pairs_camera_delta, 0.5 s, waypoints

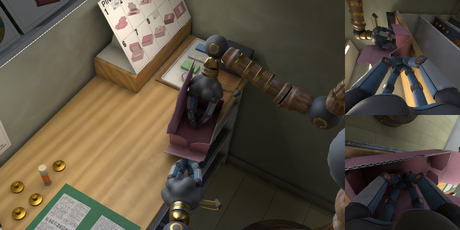R 92 23 1499, -20 90 39, -84 4 -53, 2, tips 0 -7 178, 7 3 177, 3 14 182, -7 5 180. L 48 163 1332, 14 -59 80, 65 66 38, 1, tips 0 11 179, 10 1 179, 0 -10 180, -9 1 180. Base. Camera 1983, 4 -64 -77

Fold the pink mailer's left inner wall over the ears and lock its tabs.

R: position x=-2 y=+9 z=+9 rotation rx=+0.1 ry=+0.2 rz=+0.0 grip=-2 thumb thumb_x=+0 thumb_y=+22 thumb_z=-15 index index_x=-31 index_y=-3 index_z=-23 middle middle_x=-3 middle_y=-41 middle_z=-29 ring ring_x=+34 ring_y=-5 ring_z=-28 | L: position x=-4 y=-14 z=+5 rotation rx=-2.9 ry=+2.0 rz=+5.6 grip=+52 thumb thumb_x=+0 thumb_y=+26 thumb_z=+0 index index_x=+38 index_y=-2 index_z=-1 middle middle_x=+0 middle_y=-28 middle_z=-1 ring ring_x=-28 ring_y=-1 ring_z=-1 | base forward=+0 left=+0 turn_left=+0.0
